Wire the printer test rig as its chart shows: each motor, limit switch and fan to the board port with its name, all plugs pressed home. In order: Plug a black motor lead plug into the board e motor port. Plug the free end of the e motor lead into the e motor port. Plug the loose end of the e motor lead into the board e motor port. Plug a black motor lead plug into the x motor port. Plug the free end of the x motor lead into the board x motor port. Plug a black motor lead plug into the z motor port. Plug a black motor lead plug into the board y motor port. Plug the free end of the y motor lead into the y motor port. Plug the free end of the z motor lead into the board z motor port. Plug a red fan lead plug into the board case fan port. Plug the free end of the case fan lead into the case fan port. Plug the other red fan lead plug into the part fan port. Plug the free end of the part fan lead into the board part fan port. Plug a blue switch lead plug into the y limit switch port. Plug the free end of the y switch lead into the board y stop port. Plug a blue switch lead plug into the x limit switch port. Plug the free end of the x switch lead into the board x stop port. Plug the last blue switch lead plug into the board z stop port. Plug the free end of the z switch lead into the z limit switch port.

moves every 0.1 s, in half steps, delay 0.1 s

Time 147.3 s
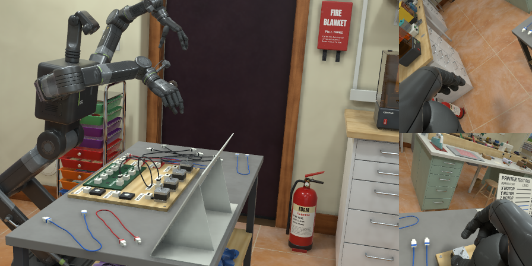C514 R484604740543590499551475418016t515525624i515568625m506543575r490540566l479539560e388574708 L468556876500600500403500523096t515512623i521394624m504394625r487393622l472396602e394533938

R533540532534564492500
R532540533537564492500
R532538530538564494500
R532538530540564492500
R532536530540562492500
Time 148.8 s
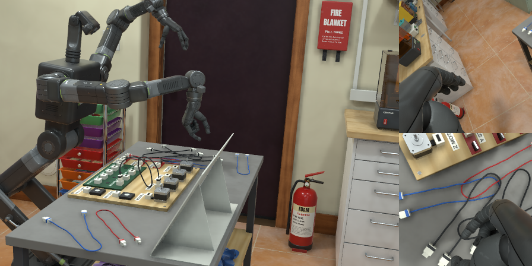C514 R509631761561579509424561480016t515525624i515569625m506544575r490540566l478539560e426591745 L468556877500600500403500523096t515512623i521394624m504394625r487393622l472396602e394533938

R515520513551556498500
R513518513554556498500
R510516510554554498500
R510518507555554499500
R510518507555552499500
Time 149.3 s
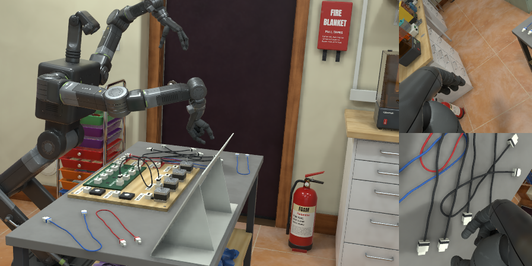C514 R513636765567573512431556545016t515525624i515569625m506544575r490540566l478539560e425598744 L468556877500600500403500523096t515512623i521394624m504394625r487393622l472396602e394533938

R508518506557552501500
R506518506557550501500
R504520504557548501500
R503522503552544502500
R501522501547538502500
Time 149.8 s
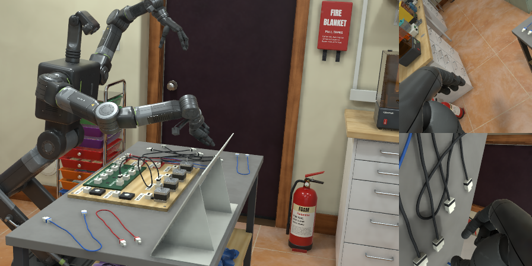C514 R515641767572568515462520590016t515525624i515569625m506544575r490540566l478539560e419612735 L468556877500600500403500523096t515512623i521394624m504394625r487393622l472396602e394533938

R499516501533526502500
R497512500520516500500
R499502501510508499500
R497502500
hold
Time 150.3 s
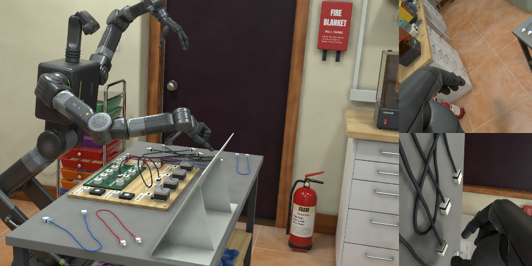C514 R516645767574565516479500598016t515525624i515569625m506544575r490540566l478539560e413622732 L468556876500600500403500523096t515512623i521394624m504394625r487393622l472396602e394533938

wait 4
R497496500
hold
hold
hold
R507508504
R517520506
R522532509
